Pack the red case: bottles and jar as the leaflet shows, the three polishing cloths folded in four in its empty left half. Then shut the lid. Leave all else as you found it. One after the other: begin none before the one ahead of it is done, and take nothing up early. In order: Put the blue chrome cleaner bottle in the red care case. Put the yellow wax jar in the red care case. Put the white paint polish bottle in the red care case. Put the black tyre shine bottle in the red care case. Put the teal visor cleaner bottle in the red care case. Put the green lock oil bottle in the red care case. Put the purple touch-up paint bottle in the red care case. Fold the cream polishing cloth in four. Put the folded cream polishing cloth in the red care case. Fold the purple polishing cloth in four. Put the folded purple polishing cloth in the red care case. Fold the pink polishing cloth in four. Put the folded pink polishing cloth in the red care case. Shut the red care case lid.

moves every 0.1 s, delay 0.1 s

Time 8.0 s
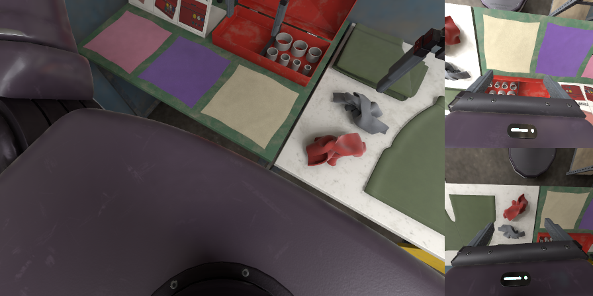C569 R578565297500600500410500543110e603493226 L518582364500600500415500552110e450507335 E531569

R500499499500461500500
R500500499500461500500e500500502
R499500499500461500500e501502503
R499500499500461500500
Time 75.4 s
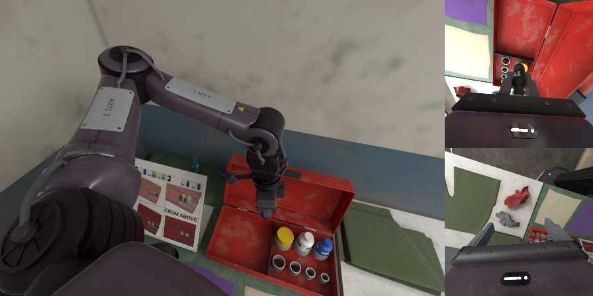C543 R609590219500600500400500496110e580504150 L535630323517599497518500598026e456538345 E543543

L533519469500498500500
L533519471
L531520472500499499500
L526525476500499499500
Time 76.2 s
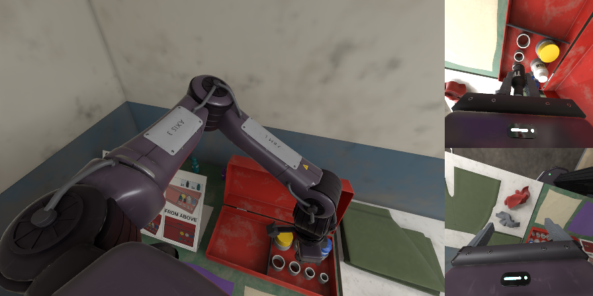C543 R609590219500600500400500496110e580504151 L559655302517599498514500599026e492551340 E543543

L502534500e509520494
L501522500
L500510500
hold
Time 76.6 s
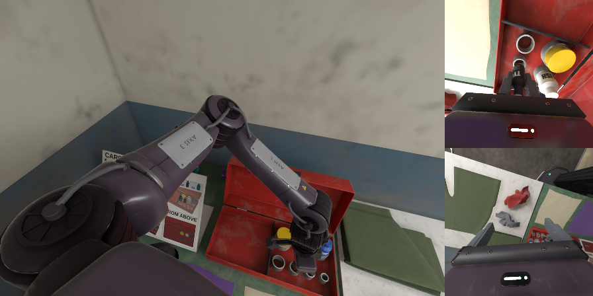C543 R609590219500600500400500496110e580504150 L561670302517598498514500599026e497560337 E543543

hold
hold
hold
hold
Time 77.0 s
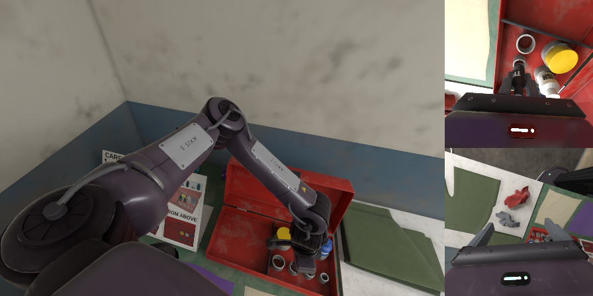C543 R609590219500600500400500496110e580504150 L561671302517598498514500599026e497561337 E543543

hold
hold
L498499500
hold
L498499501
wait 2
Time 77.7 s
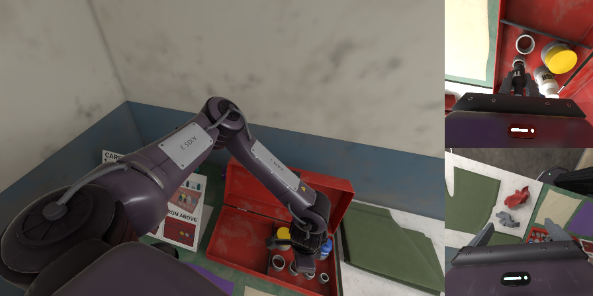C543 R609590219500600500400500496110e580504150 L560671302517598498514500599026e496560338 E543543

hold
L498502499500499500500
L498504499
L499504500
L499504500
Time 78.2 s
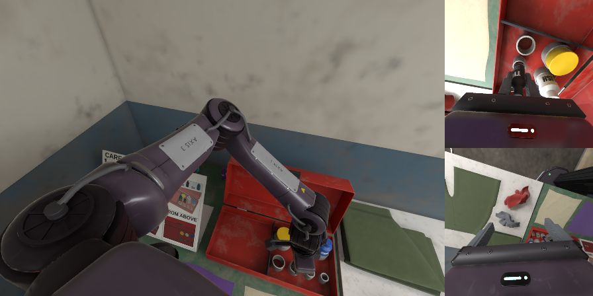C543 R609590219500600500400500496110e580504150 L560672302517598498514500599026e497561337 E543543

L498505500
L499505500
L499504500
L498504500
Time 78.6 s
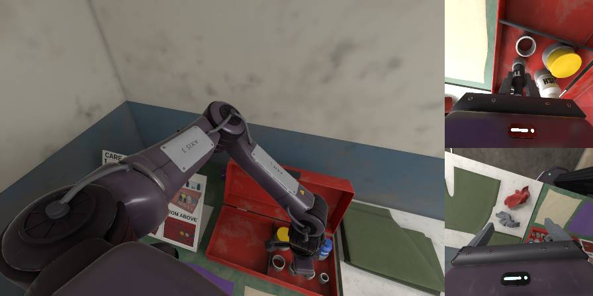C543 R609590219500600500400500496110e580504150 L561675302517598498514500599026e497563337 E543543

L498504500
L499505500
L499505500
L499504500
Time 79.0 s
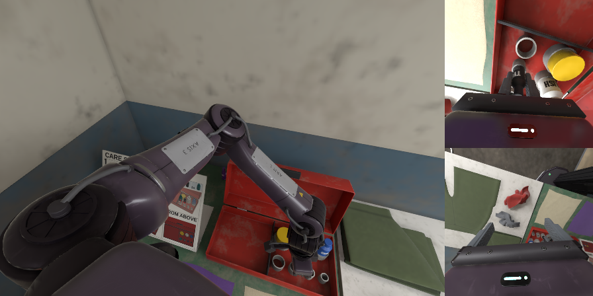C543 R609590219500600500400500496110e580504150 L560677302517598498514500599026e497564337 E543543

L499504500
L499504499
L499504499
L498505500
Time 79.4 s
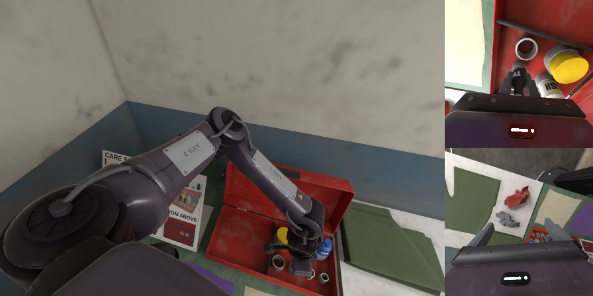C543 R609590219500600500400500496110e580504150 L560679302517598498514500599026e497566336 E543543

L498505500
L499504500
L499502500
hold
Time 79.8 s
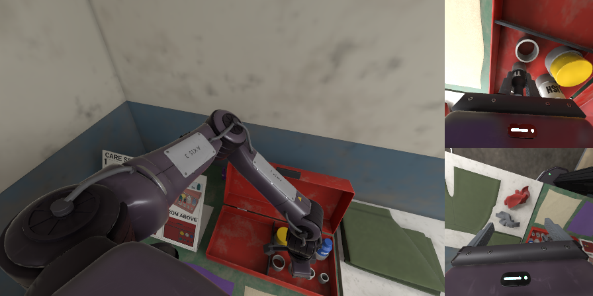C543 R609590219500600500400500496110e580504150 L560681302517599498514500599026e498567336 E543543

hold
L499499500
hold
hold
hold
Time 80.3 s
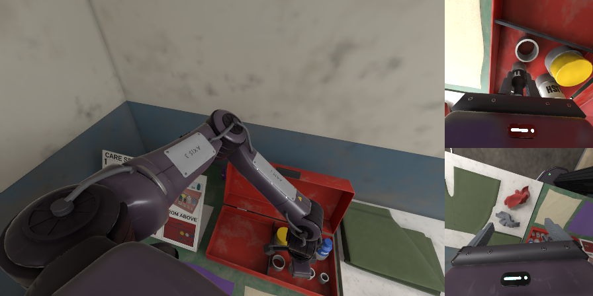C543 R609590219500600500400500496110e580504150 L560681302517598498514500599026e498567336 E543543

L498500500500500500515
L499500500500500500512
hold
hold
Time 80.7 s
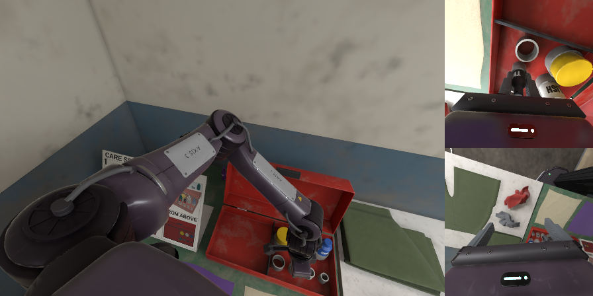C543 R609590219500600500400500496110e580504150 L561681302517599498514500599026e498567336 E543543

hold
hold
L498499500
hold
hold
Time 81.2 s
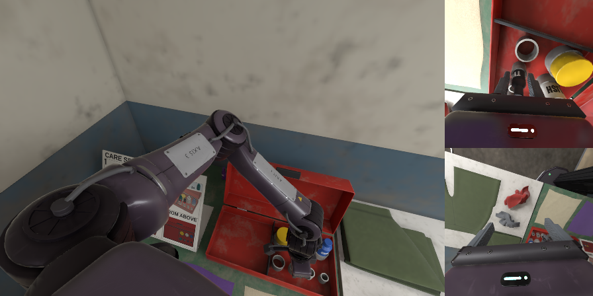C543 R609590219500600500400500496110e580504150 L560681302517599498514500599038e498567335 E543543

L499498500
L497489500
L494478500
L492466502
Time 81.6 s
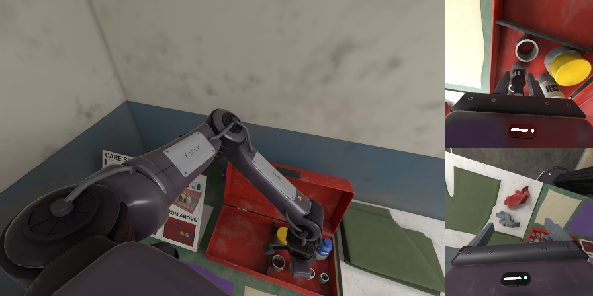C543 R609590219500600500400500496110e580504150 L560679302517599498514500599038e497566336 E543543

L488458505499499500505e485473511
L484456510499496499500
L480458515500494499500
L477461519500492499500
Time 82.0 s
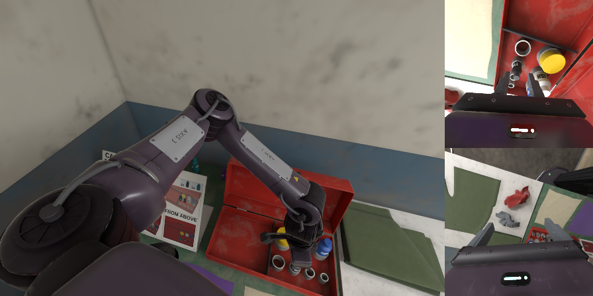C543 R609591219500600500400500496110e580504150 L555662305518598498511500599038e489556341 E543543

L476463522499491498506
L474466524499491498500e460480507
L472469526500491499500
L469473527500490499500
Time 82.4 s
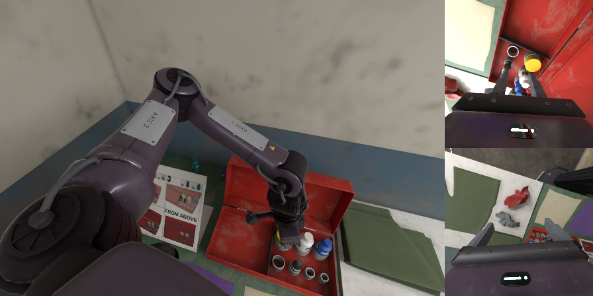C543 R609590219500600500400500496110e580504150 L546646314521598500498501600044e472547346 E543543

L468476529500490499503
L467477531500490500500
L467478531501490500500
L467479531501489500500e457496490
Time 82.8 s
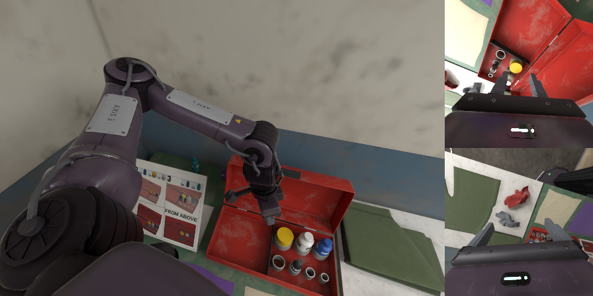C543 R609590219500600500400500496110e580504150 L532634327522597503483501599047e450543345 E543543

L467479531500489500500e459497487
L467478531500489499500
L467478530500490499503
L467480531501490500500
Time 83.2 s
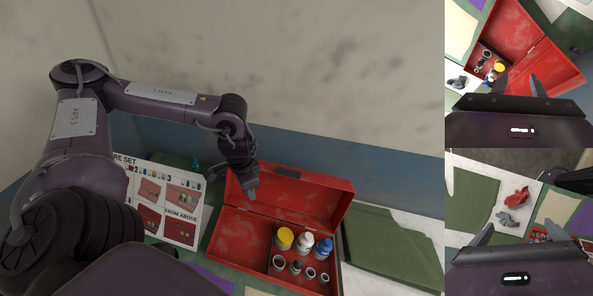C543 R609590219500600500400500496110e580504150 L518624341523597507467501594047e430542339 E543543

L468483532501489500500
L469490535500488500500
L470496537500487500500
L470500539501486500500
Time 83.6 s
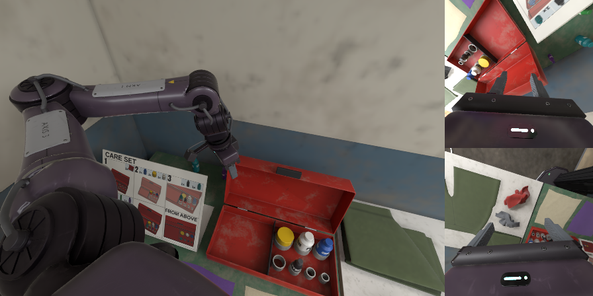C543 R610590219500600500400500496110e581504151 L504617356522597511451501587050e417547332 E543543

L470501540501486500500
L469502539501486500500
L469502539501486500505
L470502539501486500500
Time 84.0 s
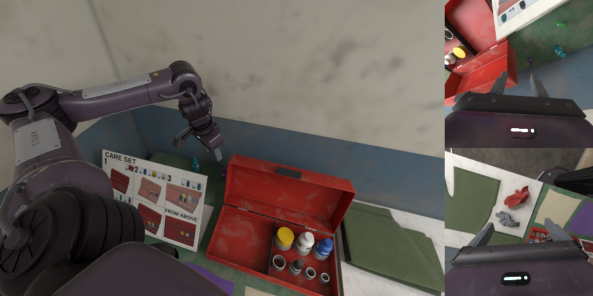C543 R610590219500600500400500496110e581504150 L492618371520597515436501577050e412550328 E543543

L471502539501486500500
L471506537501486500500
L473511534501487500505
L476521528501489500497
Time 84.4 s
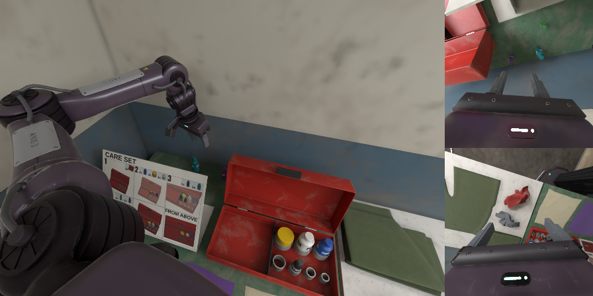C543 R610590219500600500400500496110e581504150 L478620391516597520419501559055e412551328 E543543

L478531522501490500500e505498504
L480538518500491500500e507498505
L483540516500492500500e510500507
L488542514501493500500e514502510
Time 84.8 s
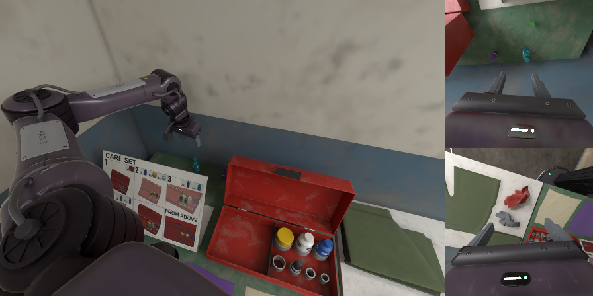C543 R610590219500600500400500496110e581504150 L468634402513597522411501546055e414551330 E543543

L493544513501495500500
L499546511
L504545510
L505536507
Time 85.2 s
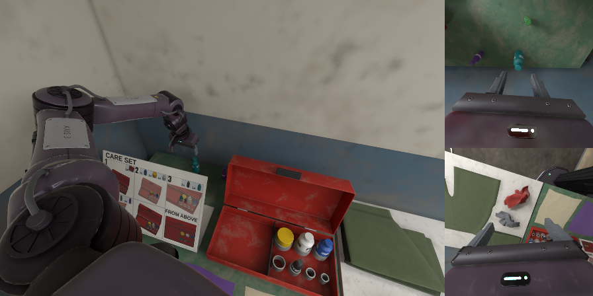C543 R610590219500600500400500496110e581504150 L464654409511597523408501539052e422553335 E543543

L505527504
L504522503
L503521503
L502520503
